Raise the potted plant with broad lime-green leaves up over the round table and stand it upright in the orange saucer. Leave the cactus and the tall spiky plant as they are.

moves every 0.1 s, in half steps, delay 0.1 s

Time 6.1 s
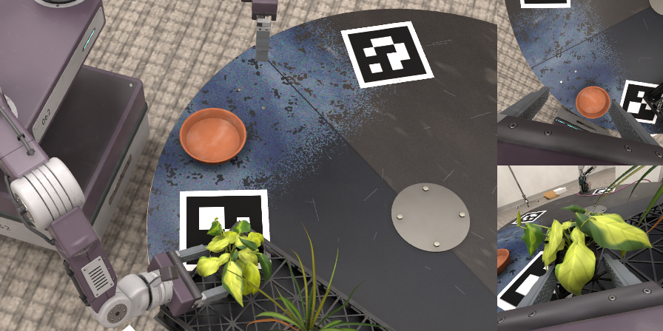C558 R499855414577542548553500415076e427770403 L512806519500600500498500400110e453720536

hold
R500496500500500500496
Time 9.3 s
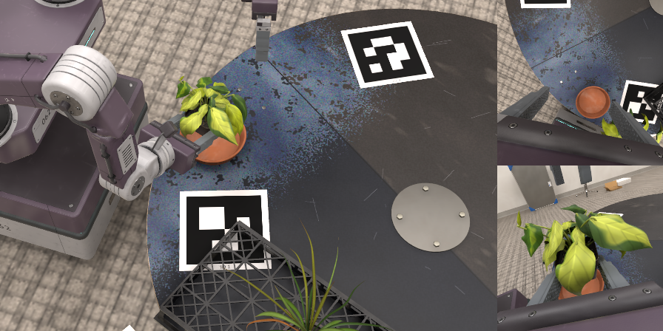C558 R485833486547542577585500448060e440740435 L512806519500600500498500400110e453720536

R514568572500484498500
R510574552500488500500
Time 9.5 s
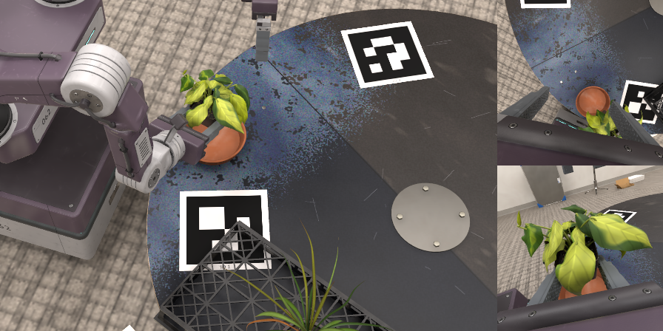C558 R487841496541542581590500455060e447750443 L512806519500600500498500400110e453720536

R506570532500492500500
R504554516
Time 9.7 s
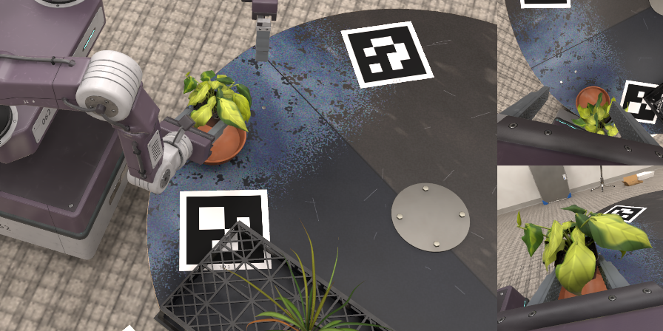C558 R487849500538542583591500459060e450758446 L512806519500600500498500400110e453720536

R502538506
R500518502
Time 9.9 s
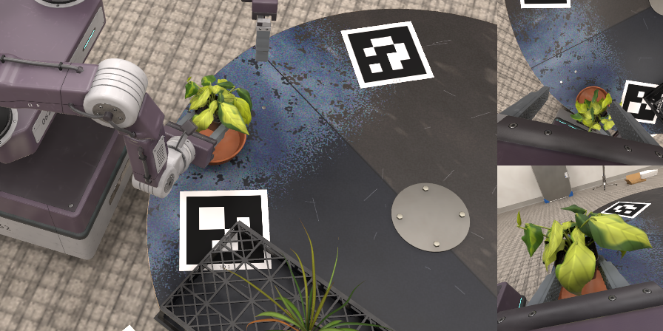C558 R488852501537542583591500459060e451760446 L512806519500600500498500400110e453720536

hold
hold
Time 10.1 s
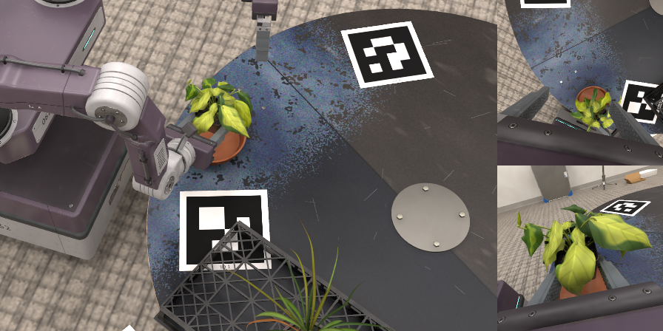C558 R488854501538542582591500459060e451763446 L512806519500600500498500400110e453720536

R500498500
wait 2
R500504500
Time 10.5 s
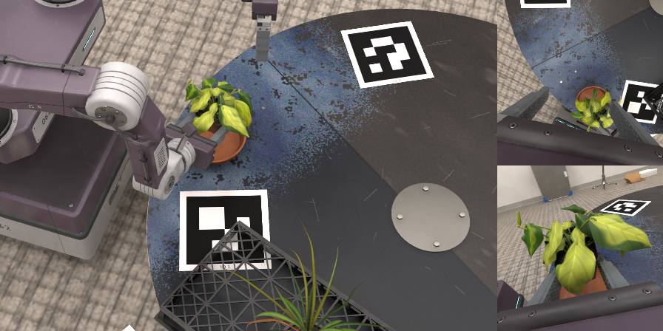C558 R488854501538542582591500459060e451763446 L512806519500600500498500400110e453720536

R500512500
R498522500
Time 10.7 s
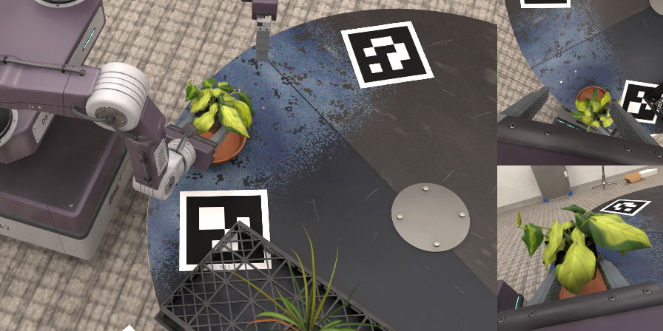C558 R488856501537542583591500459060e451764446 L512806519500600500498500400110e453720536

R498530500
R500538500
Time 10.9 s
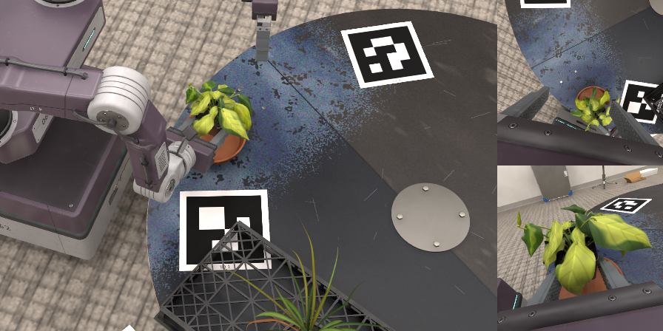C558 R488859501537542583591500459060e452767446 L512806519500600500498500400110e453720536

R500540500
R500534500
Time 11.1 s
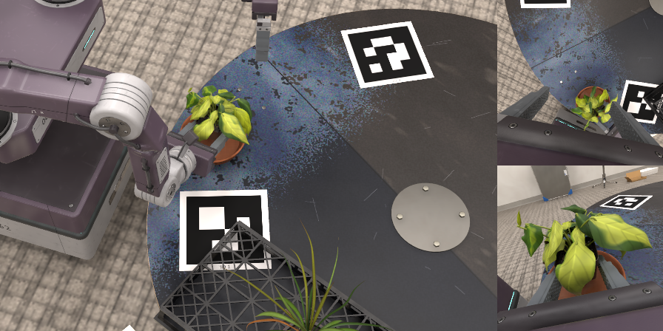C558 R488863501537542583591500459060e452772446 L512806519500600500498500400110e453720536

R500526500
R498518500
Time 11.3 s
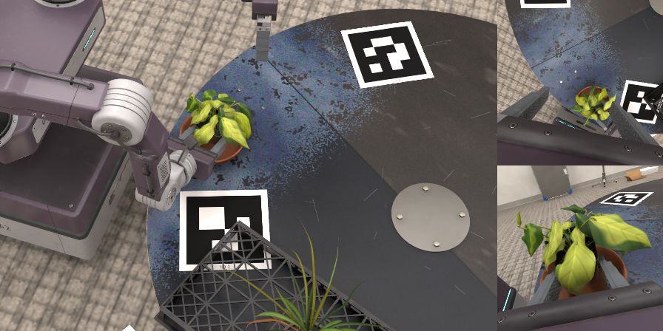C558 R488866501537542583591500459060e452774446 L512806519500600500498500400110e453720536

R498512500
R500506500
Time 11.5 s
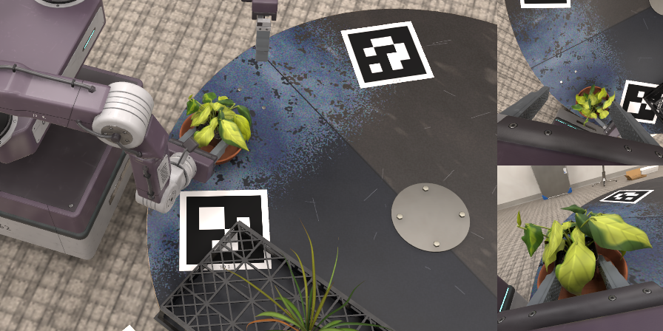C558 R488868501538542583591500459060e452777446 L512806519500600500498500400110e453720536

R500502500
R500502498500500500500 L500500500
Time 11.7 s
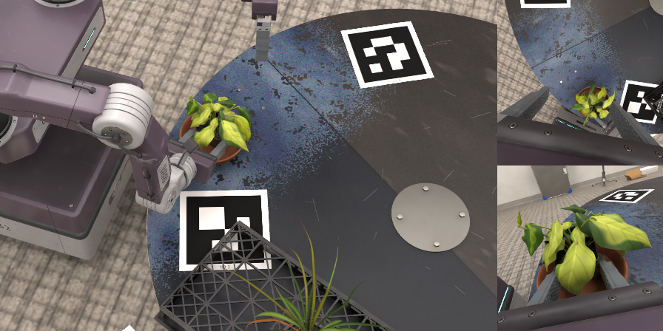C558 R488868501538542583591500459060e452777446 L512806519500600500498500400110e453720536

R500502500500500500516
hold
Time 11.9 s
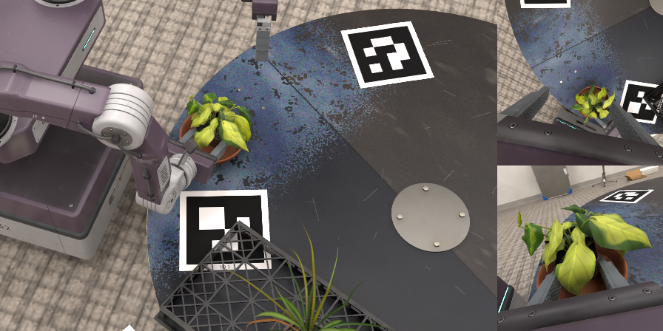C558 R488868501537541583591500459059e452777446 L512806519500600500498500400110e453720536

hold
hold
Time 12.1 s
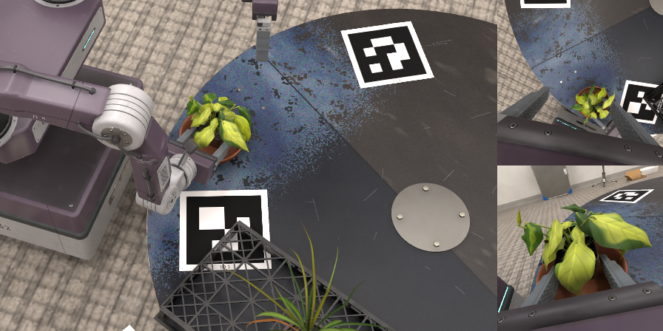C558 R488868501537542583591500459076e452777446 L512806519500600500498500400110e453720536

hold
hold
R496496494
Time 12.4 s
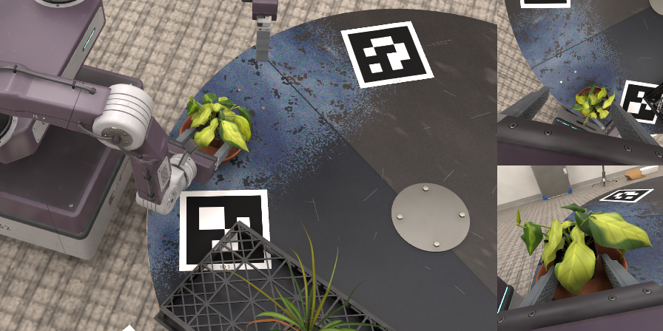C558 R488869501537542583591500459076e452777446 L512806519500600500498500400110e453720536

R494492488
R490488480
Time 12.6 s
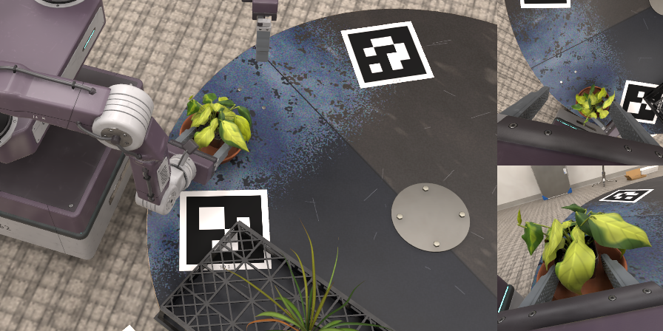C558 R487868500538542583591500459076e452777445 L512806519500600500498500400110e453720536

R486482472
R482478464
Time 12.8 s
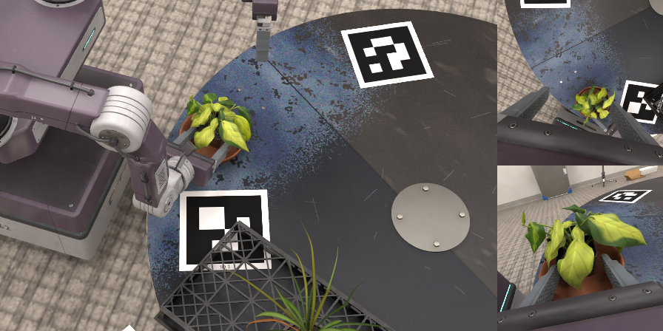C558 R486866497538542583591500459076e451775443 L512806519500600500498500400110e453720536

R480474458
R480472456
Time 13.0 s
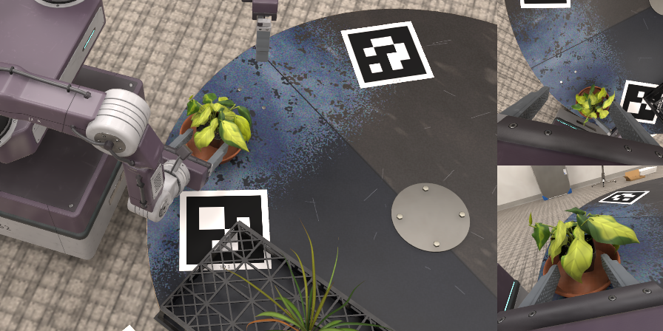C558 R484865494538542583591500458076e451774441 L512806519500600500498500400110e453720536

R480468456498500500500
R480460454
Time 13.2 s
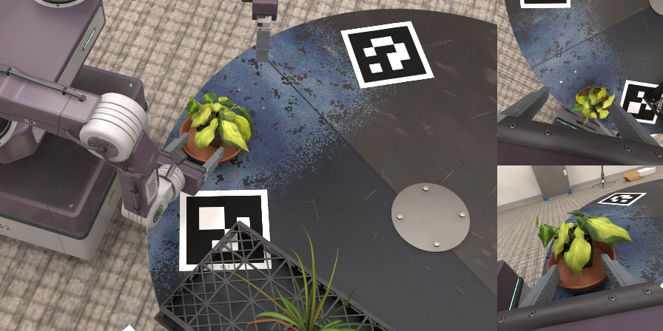C558 R482862489538542582591500458076e449771436 L512806519500600500498500400110e453720536

R478452454
R480448456
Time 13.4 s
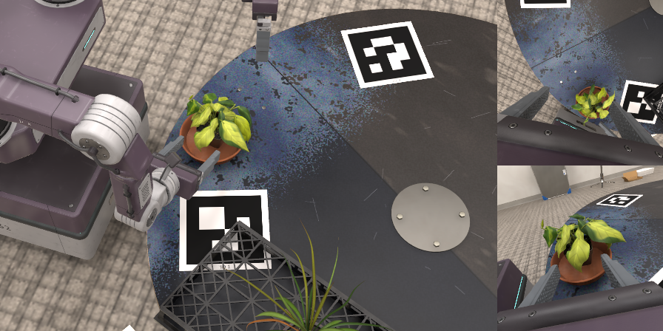C558 R479856483538543582591499458076e446764430 L512806519500600500498500400110e453720536

R482448462
R488460472
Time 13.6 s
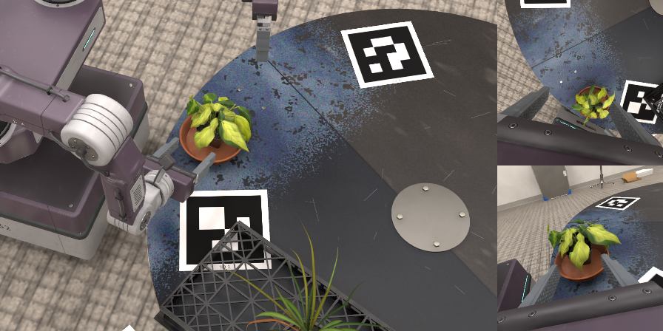C558 R478852479538543582591499458076e445761428 L512806519500600500498500400110e453720536

R492474482
R494488492
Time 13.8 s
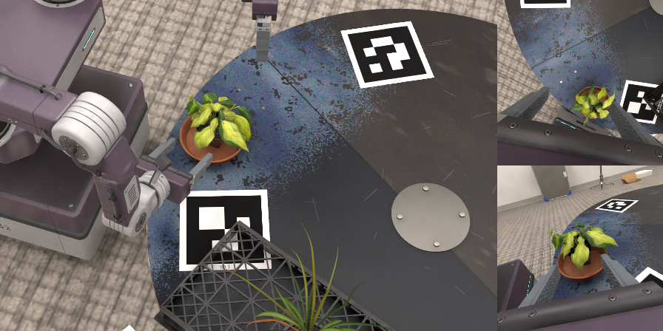C558 R477848477538543582591499458076e443757426 L512806519500600500498500400110e453720536

R498494498
hold
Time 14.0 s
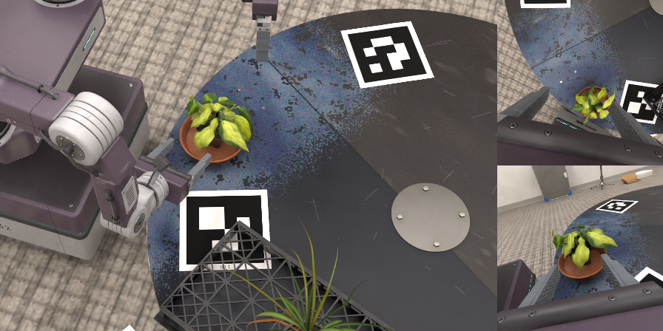C558 R476847476538543582591500458076e442755425 L512806519500600500498500400110e453720536

hold
hold
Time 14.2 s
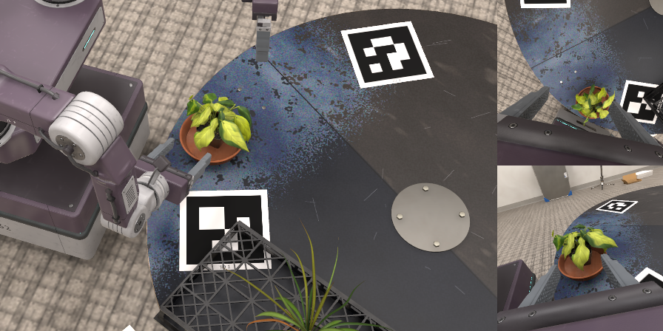C558 R476847476538543582591500458076e442755425 L512806519500600500498500400110e453720536

hold
hold
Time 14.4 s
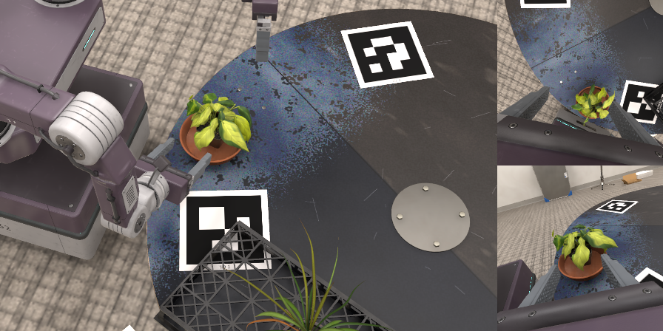C558 R476847476538543582591500459076e442755425 L512806519500600500498500400110e453720536

hold
hold
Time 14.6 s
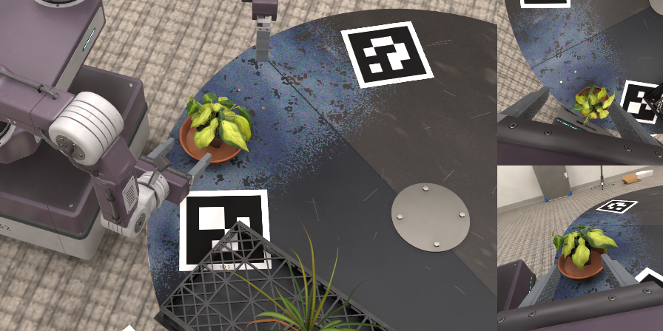C558 R476847476538543582591500459076e442755425 L512806519500600500498500400110e453720536

hold
hold
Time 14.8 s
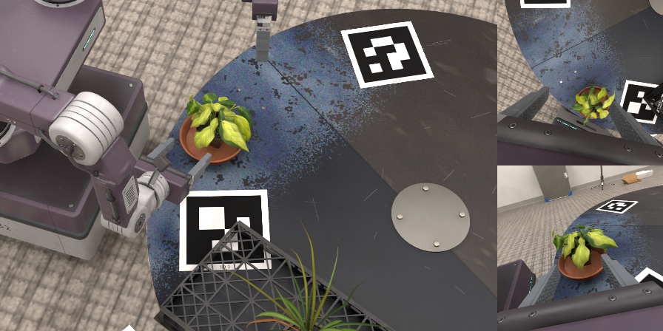C558 R476847476538543582591500459076e442755425 L512806519500600500498500400110e453720536

done
